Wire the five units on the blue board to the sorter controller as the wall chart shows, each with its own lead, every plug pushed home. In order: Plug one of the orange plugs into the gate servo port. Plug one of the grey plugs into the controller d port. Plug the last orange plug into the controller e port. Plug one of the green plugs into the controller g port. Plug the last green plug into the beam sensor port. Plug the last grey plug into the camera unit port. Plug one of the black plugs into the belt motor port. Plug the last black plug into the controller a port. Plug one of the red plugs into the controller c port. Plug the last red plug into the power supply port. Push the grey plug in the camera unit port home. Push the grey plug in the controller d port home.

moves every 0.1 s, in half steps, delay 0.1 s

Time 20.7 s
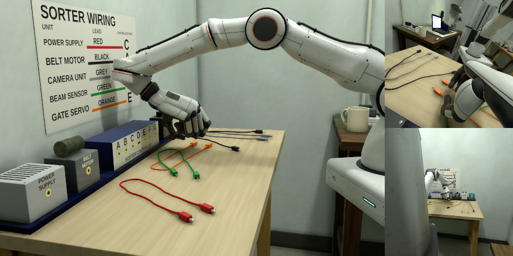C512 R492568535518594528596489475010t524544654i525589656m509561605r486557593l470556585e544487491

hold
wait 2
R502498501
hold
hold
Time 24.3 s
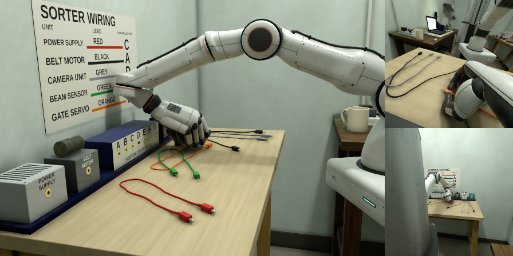C512 R495576543523590538594491466000t525550653i526579656m509561597r486557587l470557578e541494494

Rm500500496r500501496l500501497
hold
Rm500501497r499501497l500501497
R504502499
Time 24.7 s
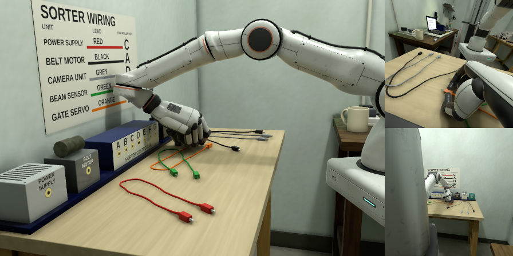C512 R495576543523590538594491466000t525550653i526579656m510561592r486558582l469558575e541494494

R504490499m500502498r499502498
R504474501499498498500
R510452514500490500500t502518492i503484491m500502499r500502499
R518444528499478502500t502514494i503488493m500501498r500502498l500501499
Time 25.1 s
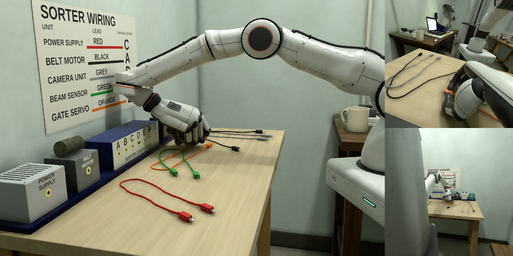C512 R495573544523590538594490467000t525550654i526579656m510563589r485560580l469559573e542493494

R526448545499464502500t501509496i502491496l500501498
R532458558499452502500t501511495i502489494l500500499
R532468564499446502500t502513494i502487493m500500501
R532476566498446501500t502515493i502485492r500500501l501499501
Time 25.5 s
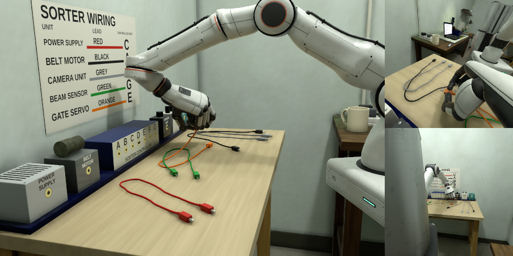C512 R500563553511591541599491492000t525551654i526579656m510564587r486561578l468560571e551476492

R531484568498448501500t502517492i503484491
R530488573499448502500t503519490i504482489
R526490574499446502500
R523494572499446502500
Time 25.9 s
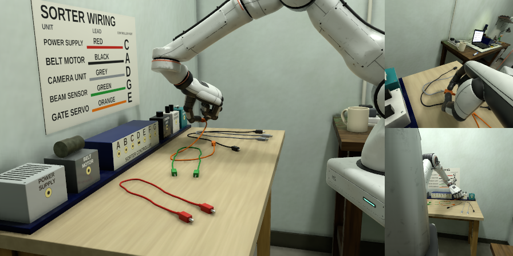C512 R505560569493592540594493533000t525551654i526579656m510564589r486561579l469559572e565462491

R519498572500448500500
R516500574500446500500
R509504574499446502500
R505506573499448502500
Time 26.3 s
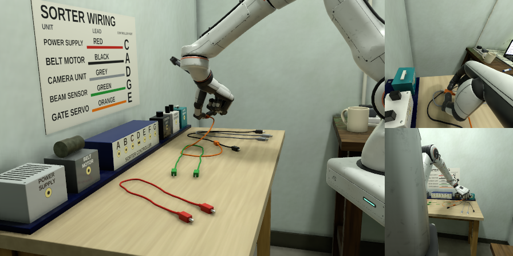C512 R508560585479592532573494568000t525551654i526579656m510564589r486561579l469559572e577454492

R495510566501450502500
R485512560500454500500
R475514548500464500500
R472514534502474501500
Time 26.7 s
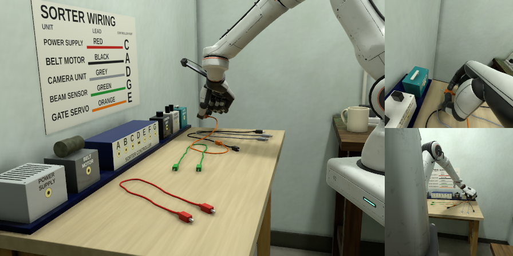C512 R506563599469593519543496590000t525551654i526579656m510564589r486561579l469559572e583453497

R477512521502486501500
R484504508
R492500502t503518491i504484491
Rt502513494i502488494m500500499r499501499l500501499
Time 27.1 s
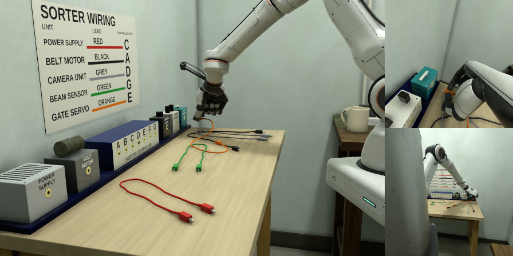C512 R501566604467593515531496595000t525551654i526579656m510564589r486561579l469559572e581456502

Rt501508496i498492495r499501498
R502498499r500501499
R502498499501498502500t502508496i501492496l501500500
Rm500500501r500500501
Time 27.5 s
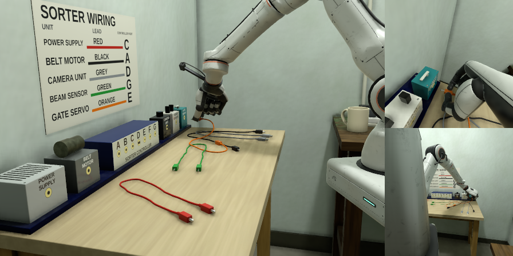C512 R500566604467593516531495595000t525551654i526580656m510564588r485562578l468560571e581456502

hold
hold
R496496501501502502500
R487496506502502506500
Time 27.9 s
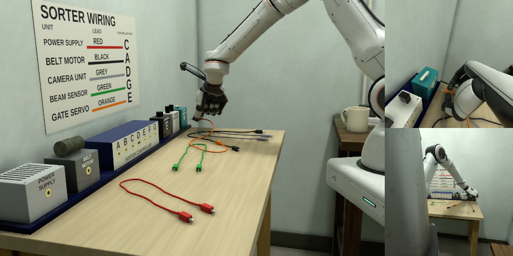C512 R500566604466593515531496595000t526551654i526580656m510564589r486562579l468560571e581456502

R481496507502500508500
R479496508503500505500
R483494507503500503500
R486496504
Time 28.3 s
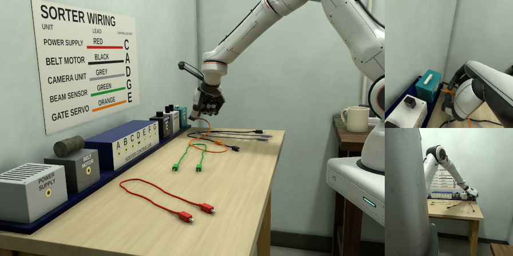C512 R496565606462591517532495595000t526551654i526580656m510564589r486562579l468560571e580457503

R488496503
R490498503
R494498502
R496498499
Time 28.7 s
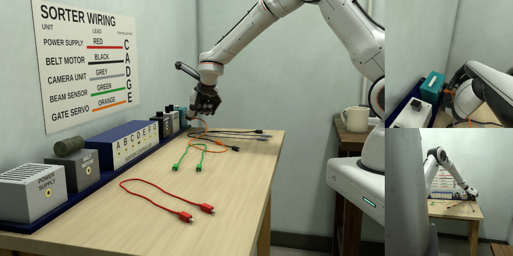C512 R493565607462591517532495595000t525551654i526580656m510564589r486562579l468560571e578458504

Rt503511495i501491495l501499501
Rt503513494i502489494
Rt504515493i503486493
R498498501t504518492i503484491
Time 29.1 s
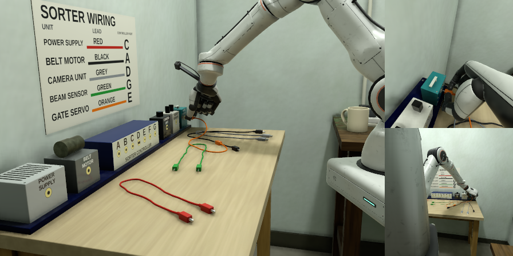C512 R493565607462591517532495595000t525551653i526580656m510564589r486562579l469559572e578459504

R494498500500502500500t504519491i503482490
R490500501
R490500501500504500500
R492500500500506500500
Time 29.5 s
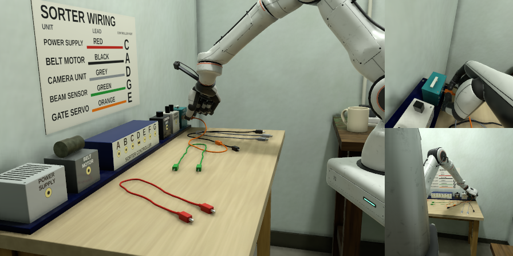C512 R492565607462591518533495594000t525551654i526580656m510564589r486562579l469559572e577459504

R490498501500506500500
R488498501500506500500
R487500499500506500500
R485500500500506500500
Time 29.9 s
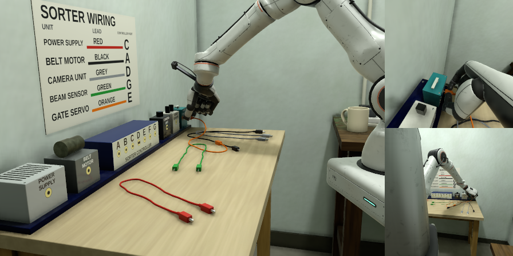C512 R492565608463591519537495593000t524551653i526580657m510564589r486562579l469559572e576460504

R484500500500506500500
R484502500500508500500
R485502500500506500500
R487500499500506500500
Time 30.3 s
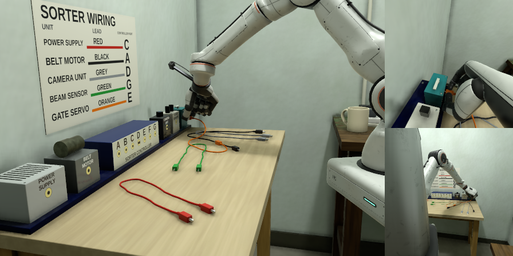C512 R490565608463590521543496590000t523551653i526580657m510564589r486562579l469559572e574462504

R488500501500508500500
hold
hold
R494500500502490499500
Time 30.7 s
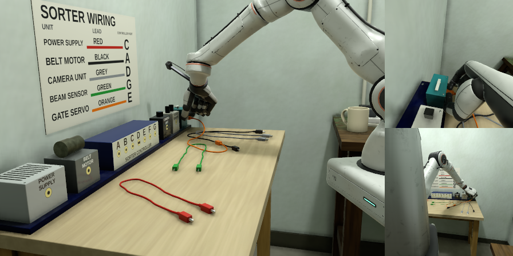C512 R490565608464590523547496588000t523551653i526580657m510564589r486562579l469559572e572463504

R498500501502480499500
R500500500499482498500t508519491
hold
hold
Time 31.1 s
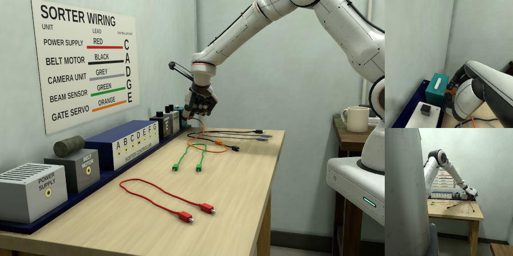C512 R490565608462590520538495593000t524551653i526580657m510564589r486562579l469559572e575461504

R498498499t506518491i503483490
R499498498t503509496i502491496
R502500499t499500500i501500500
Rt499499500i500501500
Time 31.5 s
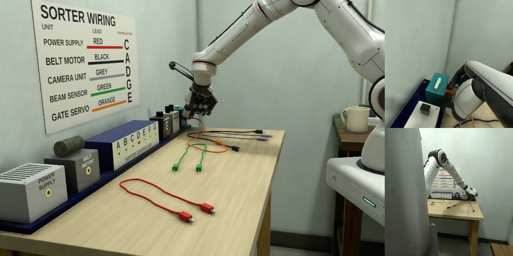C512 R490565608463591519537495593000t525551654i526580657m510564589r486562579l469559572e575461504

R501500498t499498500i499502500
Rt500498500i499502500
R503496497t501497500i500503500
R505482497t500492500i499510499m500498507r500500504l500499502
